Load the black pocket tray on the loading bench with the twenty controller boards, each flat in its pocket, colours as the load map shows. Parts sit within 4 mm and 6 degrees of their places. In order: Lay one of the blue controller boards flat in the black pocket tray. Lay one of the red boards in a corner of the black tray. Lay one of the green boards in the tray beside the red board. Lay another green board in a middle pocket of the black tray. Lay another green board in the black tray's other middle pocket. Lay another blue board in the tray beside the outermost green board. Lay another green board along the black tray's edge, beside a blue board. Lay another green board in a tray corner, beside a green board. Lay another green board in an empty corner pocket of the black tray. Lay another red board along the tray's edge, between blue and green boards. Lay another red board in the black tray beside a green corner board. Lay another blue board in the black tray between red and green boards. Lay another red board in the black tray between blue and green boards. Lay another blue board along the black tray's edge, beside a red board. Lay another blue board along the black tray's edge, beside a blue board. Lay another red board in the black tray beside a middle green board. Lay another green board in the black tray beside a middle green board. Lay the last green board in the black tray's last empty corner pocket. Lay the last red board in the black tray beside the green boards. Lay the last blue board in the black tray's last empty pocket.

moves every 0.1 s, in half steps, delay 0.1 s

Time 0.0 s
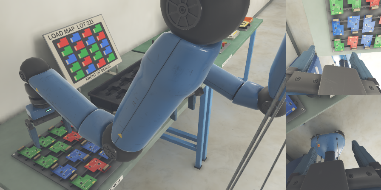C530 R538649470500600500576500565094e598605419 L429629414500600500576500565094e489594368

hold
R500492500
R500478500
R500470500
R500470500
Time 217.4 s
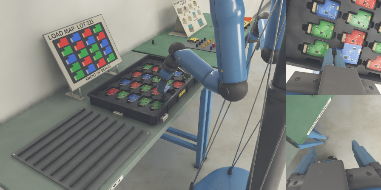C530 R659651637492590543598500519094e647616536 L520658534469593518549500587010e579612455

L522530516502510499500
L512516508
hold
L500500500
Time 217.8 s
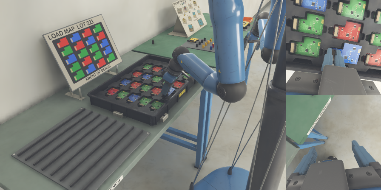C530 R659651637492590543598500519094e647616536 L524663537470593521554499584010e577612453

hold
L500502500
L500508500
L501514497
L501514497
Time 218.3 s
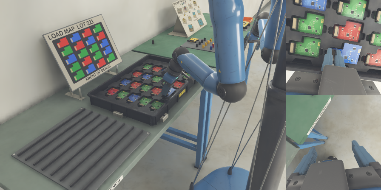C530 R659651637492590543598500519094e647616536 L524664537470593521554499584010e577612453

L501510497
L504506498
L504506498497500499500
L500512500492500491500
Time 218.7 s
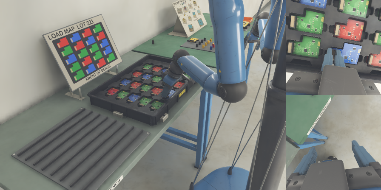C530 R659651637492590543598500519094e647616536 L524667536470593521554499584010e577612452

L498516501486500482510
L498510501488500488507
hold
hold
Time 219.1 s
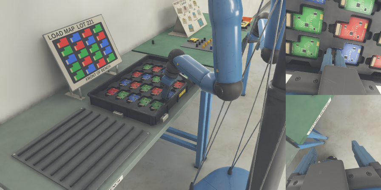C530 R659652637492590543598500519094e647616536 L524669536478597514554500584019e575614458

hold
hold
hold
L500484500
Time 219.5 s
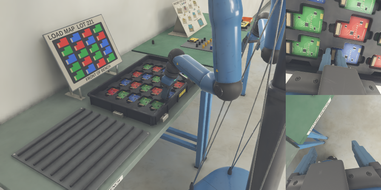C530 R659651637491590543598500519094e647616536 L524669536478597513554501584017e575614458

L500468500500500500513
L500460500
L500454500500500500540
L499440498500500500540
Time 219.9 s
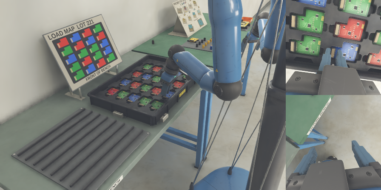C530 R659652637492590543598500519094e647616536 L524663536478597514554501584024e575614458

L500430500500500500540
L500434500500500500540
L500444500500500500527
L500460500
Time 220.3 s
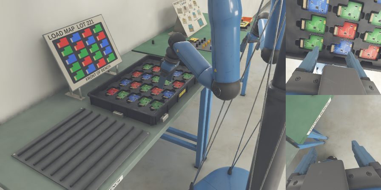C530 R659651637492590543598500519094e647616536 L524649536478597514554500584081e574614460

L500474500
L500486500
hold
hold
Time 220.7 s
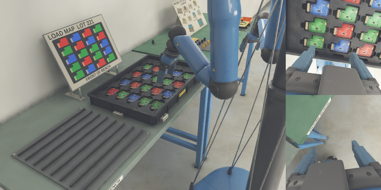C530 R659652637492590543598500519094e647616536 L524643536478597514554500584094e573615462

hold
hold
hold
hold
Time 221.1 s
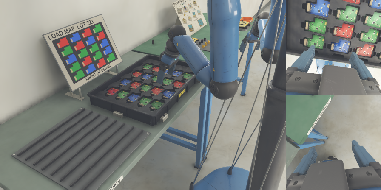C530 R659651637492590543598500519094e647616536 L524643536478597514554500584094e573615462

hold
hold
hold
hold
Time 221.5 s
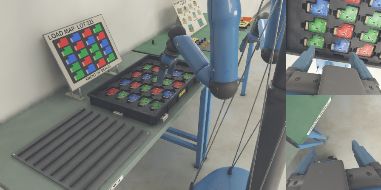C530 R659651637492590543598500519094e647616536 L524643536478597514554500584094e573615462

done
